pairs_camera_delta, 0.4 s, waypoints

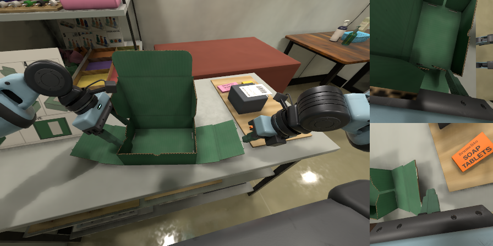R 208 53 452, -31 39 87, 95 11 29, 0. L -201 27 432, 40 59 70, 2 75 -66, 74. Base. Head -13 48. Camera 423, 0 -67 -75

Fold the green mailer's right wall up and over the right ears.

R: position x=-45 y=-25 z=-26 rotation rx=+0.0 ry=-0.2 rz=+0.3 grip=+24 | L: position x=+0 y=+7 z=+8 rotation rx=-0.9 ry=-0.5 rz=+0.3 grip=+1 | base forward=+0 left=+0 turn_left=+0.0
